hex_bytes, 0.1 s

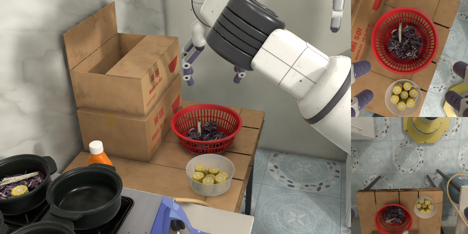R 477 399 1180, 0 100 0, -33 0 -94, 202, tips 29 -117 235, 29 116 235, -29 116 235, -29 -116 235. L 103 655 1333, 0 97 26, 100 -1 0, 144, tips 29 89 235, 29 -81 235, -29 -81 235, -29 81 235. Camera 1039, -3 53 85, 100 5 0

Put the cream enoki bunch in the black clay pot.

8008008008008008000008008008008008008008008008008008008008137F88378008008006028007DE80080082C80080082C8008007D4800
